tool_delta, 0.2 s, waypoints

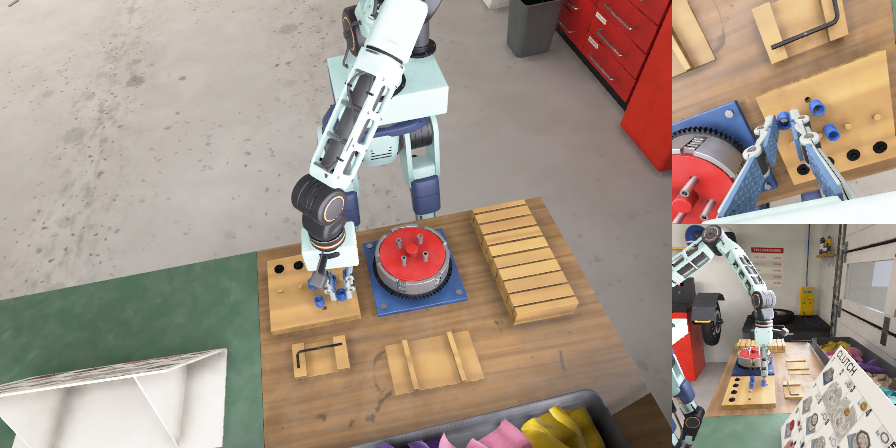R -100 836 500, 0 100 0, -100 0 -5, 18. Base. Camera 903, -10 77 62, 99 13 0

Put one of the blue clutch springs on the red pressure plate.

R495491461500500500493 B500500500
